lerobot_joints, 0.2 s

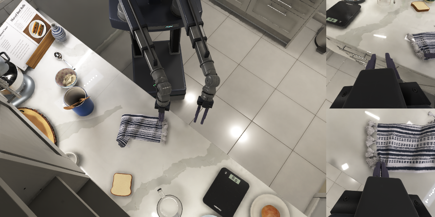R joints -16 112 114 -14 -70 34, 747 -29 16, 40 -12 -91, -28 -96 0, 2. L joints 8 75 113 31 -51 -35, 794 178 74, 68 -31 -67, -32 -94 10, 28. Torso joints 654. Camera 1161 -50 1343, -34 3 -94, 9 100 0
{"right_j1.pos": -15.7, "right_j2.pos": 111.8, "right_j3.pos": 114.0, "right_j4.pos": -13.7, "right_j5.pos": -69.5, "right_j6.pos": 34.3, "right_grip.pos": 3, "left_j1.pos": 7.9, "left_j2.pos": 75.0, "left_j3.pos": 112.6, "left_j4.pos": 30.8, "left_j5.pos": -50.8, "left_j6.pos": -35.4, "left_grip.pos": 35, "t1.pos": 653.5}

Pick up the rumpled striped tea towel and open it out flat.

{"right_j1.pos": -15.9, "right_j2.pos": 109.0, "right_j3.pos": 111.2, "right_j4.pos": -14.7, "right_j5.pos": -67.8, "right_j6.pos": 35.0, "right_grip.pos": 0, "left_j1.pos": 7.4, "left_j2.pos": 73.9, "left_j3.pos": 111.4, "left_j4.pos": 30.5, "left_j5.pos": -50.6, "left_j6.pos": -34.9, "left_grip.pos": 35, "t1.pos": 653.2}
